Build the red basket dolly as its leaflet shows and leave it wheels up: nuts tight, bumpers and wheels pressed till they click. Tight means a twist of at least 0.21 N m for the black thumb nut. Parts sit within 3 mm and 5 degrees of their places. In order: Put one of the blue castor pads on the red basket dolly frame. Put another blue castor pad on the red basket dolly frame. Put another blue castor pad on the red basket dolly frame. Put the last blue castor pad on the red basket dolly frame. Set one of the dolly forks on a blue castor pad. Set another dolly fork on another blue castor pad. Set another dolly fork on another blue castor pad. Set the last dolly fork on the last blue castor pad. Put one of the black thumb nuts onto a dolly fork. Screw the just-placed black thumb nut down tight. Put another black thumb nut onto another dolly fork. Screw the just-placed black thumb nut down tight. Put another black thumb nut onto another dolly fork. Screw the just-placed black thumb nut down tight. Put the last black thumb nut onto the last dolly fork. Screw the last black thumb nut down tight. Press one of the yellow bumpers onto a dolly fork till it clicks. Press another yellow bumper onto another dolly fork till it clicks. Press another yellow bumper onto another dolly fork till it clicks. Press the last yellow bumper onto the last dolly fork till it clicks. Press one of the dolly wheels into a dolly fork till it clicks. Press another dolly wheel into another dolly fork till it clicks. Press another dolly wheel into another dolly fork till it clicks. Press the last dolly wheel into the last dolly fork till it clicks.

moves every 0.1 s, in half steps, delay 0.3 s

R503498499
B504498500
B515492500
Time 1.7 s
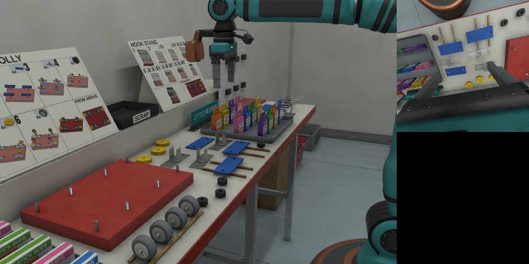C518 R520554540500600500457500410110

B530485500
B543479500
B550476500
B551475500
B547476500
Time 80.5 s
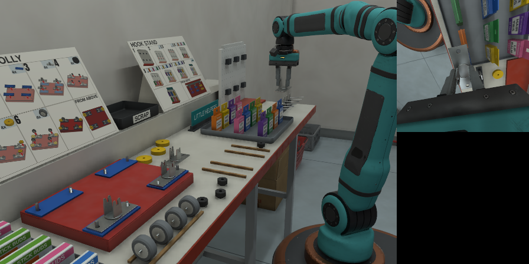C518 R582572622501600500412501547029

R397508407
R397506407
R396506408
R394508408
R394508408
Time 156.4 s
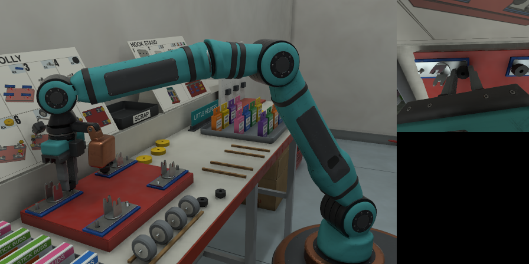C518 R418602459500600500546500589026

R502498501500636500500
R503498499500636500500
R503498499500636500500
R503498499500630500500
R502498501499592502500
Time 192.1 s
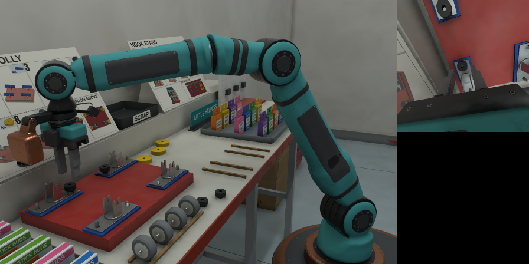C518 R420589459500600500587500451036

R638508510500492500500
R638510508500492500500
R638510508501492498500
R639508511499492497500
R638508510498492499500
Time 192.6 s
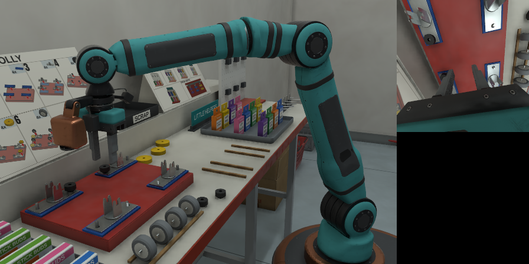C518 R447586461500600500591501458041

R638508510498492499500
R638508510500492500500
R638508510501492498500
R638508508501492498500
R636512509500490500500
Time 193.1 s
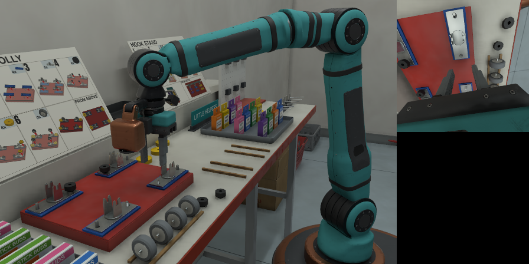C518 R479589463500600500593500464041

R627528510500490500500
R612544508498490499500
R576556505
R540554502498494499500
R514538502
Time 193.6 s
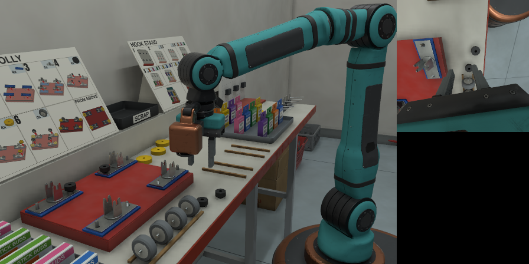C518 R507594465500600500596501471041

R504518502500498500500
hold
hold
hold
R503512499
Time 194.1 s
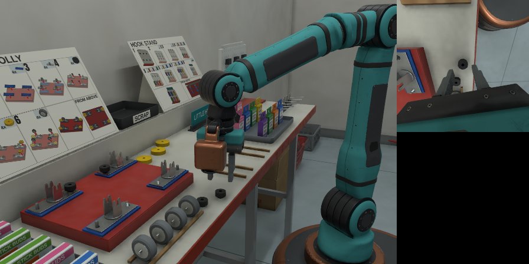C518 R512602465500600500596500473041

R503528499
R503542499
R504544502
R504538502
R504526502500500500500
R502514501
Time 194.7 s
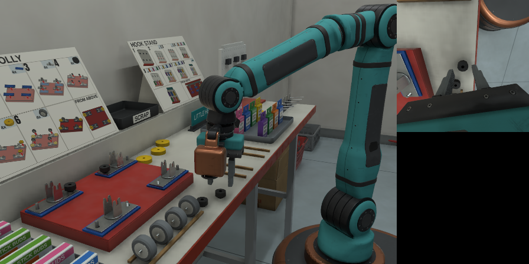C518 R512608465500600500596500473041

R502506501
hold
R502498501500500500473
hold
hold
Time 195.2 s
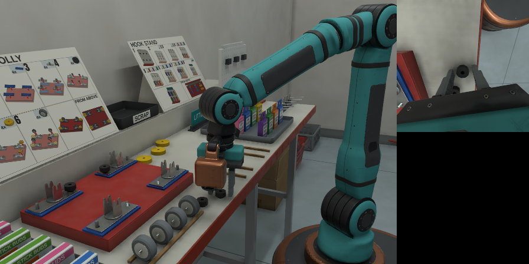C518 R512612465500600500596500473041

hold
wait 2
R497474501500496500500
R488450501500492500500
R460426502499484502500
R429418504500478500500
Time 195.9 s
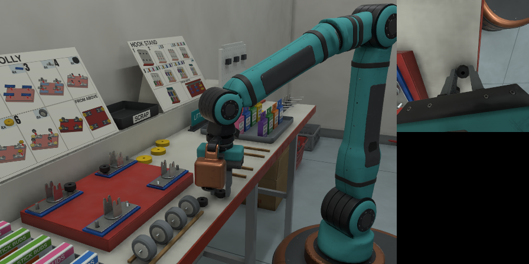C518 R512611465500600500597500474027

R404418506500474500500
R393420505500472500500
R393420505500472500500
R393420505502472501500
R390432506502470501500
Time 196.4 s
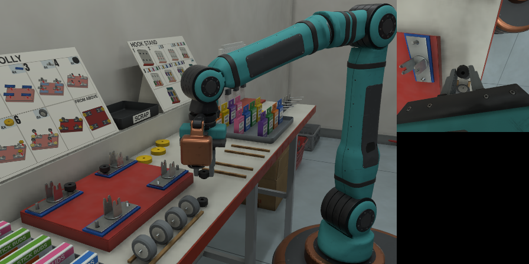C518 R497595466501600500599499489027

R395454506501468503500
R424510504499468502500
R457564503500470500500
R487584501500476500500
R497574501500482500500
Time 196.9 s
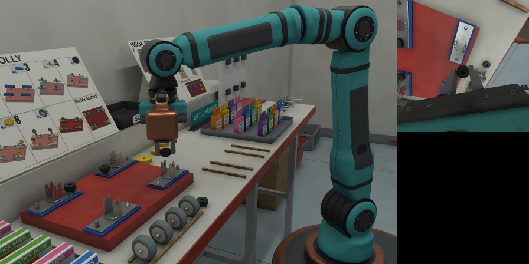C518 R474584467500600500599500512027

R502542501499490502500
hold
hold
hold
R502498501
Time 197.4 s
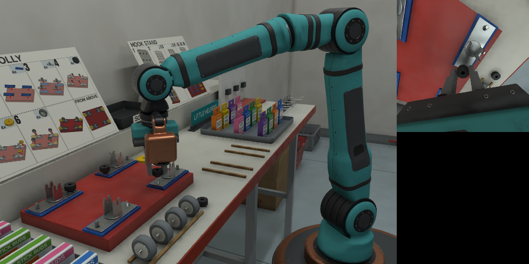C518 R472598467500600500597500525027

R501500503
R501508503500498500500
R502514501
R502518501
R504514502
R504508502
hold
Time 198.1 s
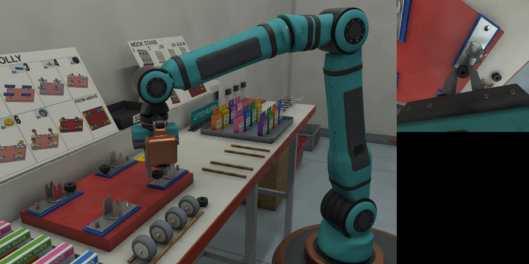C518 R472600467500600500597500525027

hold
R502498501500546500500
R502500501500590500500
R502500501500624500500
R502500501500630500500
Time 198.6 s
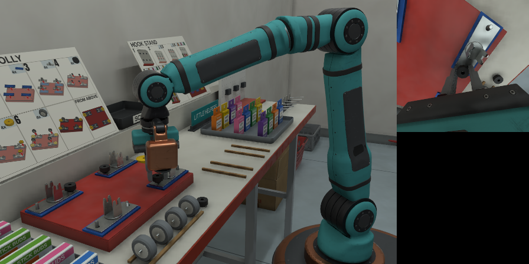C518 R472601467500600500597500525027

R502500501500632500500
R502500501502632501500
R502500501502632501500
R502500501502632501500
R502500501500632500500
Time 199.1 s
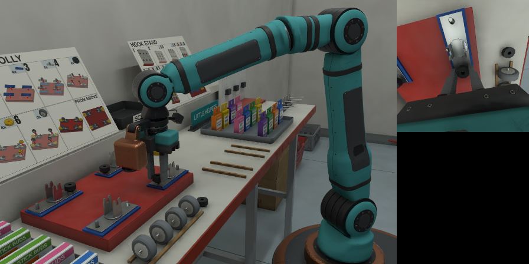C518 R472601467500600500573500431027

R502500501502632501500
R502500501502632501500
R502500501502634501500
R502500501502634501500
R502500501502632501500
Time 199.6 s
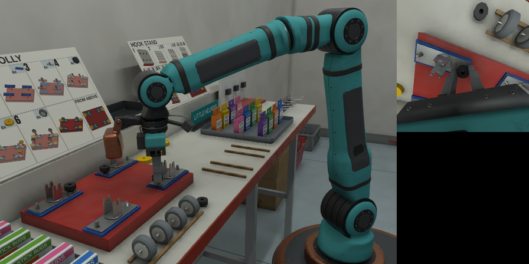C518 R472602467500600500492500400027

R502500501500632500500
R502500501500632500500
R502500501501632498500
R502500501501632498500
R502500501501632498500
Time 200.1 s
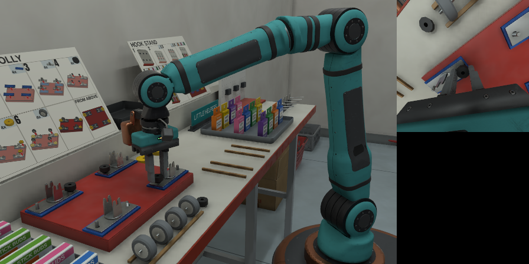C518 R472602467500600500411500454027

R502500501500632500500
R502500501500632500500
R502500501500626500500
R502500501501588498500
R502500501500546500500
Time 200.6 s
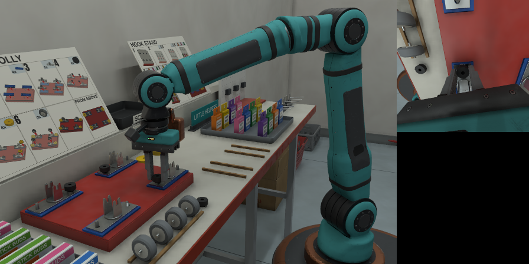C518 R472602467500600500418500558027

hold
hold
hold
R502500501500454500515
R502500501500410500508
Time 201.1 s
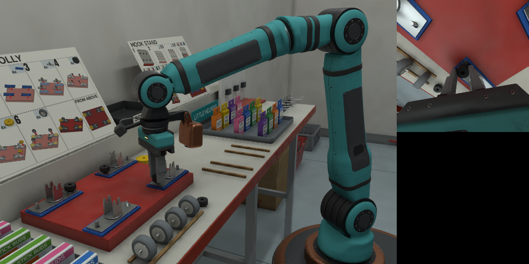C518 R472602467500600500447500585027

R502498501500374500500
R504496502500364500500
R504496502500362500500
R504496502500362500500
R502496501500364500500
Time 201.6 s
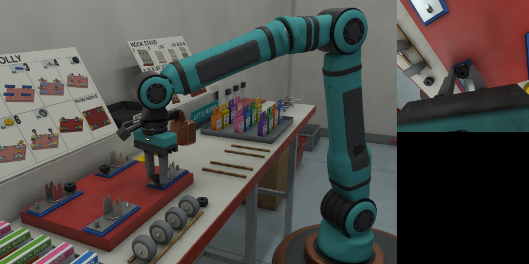C518 R472602467500600500408500538035

R502496501500364500500
R502498501500364500500
R502498501499364502500
R504498502499364502500
R504496502497364501500
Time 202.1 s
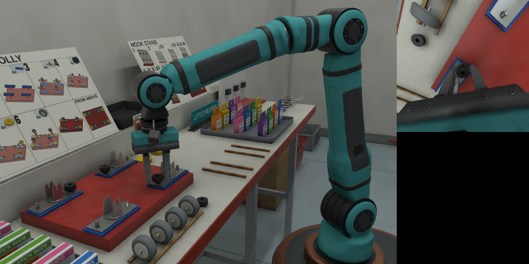C518 R472602467501600501420501440035

R504496502500362500500
R502496501500362500500
R503498499500362500500
R502498501498364499500
R502498501498364499500
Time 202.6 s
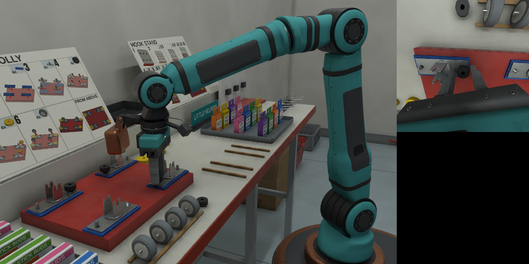C518 R472602467500600500501500400035

R502496501500364500500
R502496501500364500500
R502496501500364500500
R502498501498364499500
R502498501498362499500
